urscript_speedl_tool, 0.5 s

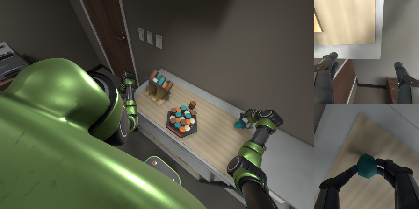R 639 751 320, 12 99 0, -2 0 -100, 38, tips 0 -26 144, 12 29 147, -12 29 147. L -267 762 593, -6 97 23, -75 11 -66, 126, tips 0 75 145, 12 -74 147, -12 -74 147. Base. Camera 849, 0 84 54, 100 0 0

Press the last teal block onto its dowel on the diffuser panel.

speedl(in_tool([-0.233, -0.006, -0.066, 0.05, 0.01, -0.58]), a=5) # right
rq_move(209) # right
set_thumb([0.000, 0.000, 0.000]) # right
set_index([0.000, -0.002, 0.000]) # right
set_middle([0.000, -0.002, 0.000]) # right
speedl(in_tool([0.000, 0.001, 0.000, 0.00, 0.00, 0.00]), a=5) # left
rq_move(0) # left
set_thumb([0.000, 0.000, 0.000]) # left
set_index([0.000, 0.000, 0.000]) # left
set_middle([0.000, 0.000, 0.000]) # left
set_base([0.000, 0.000, 0.000])
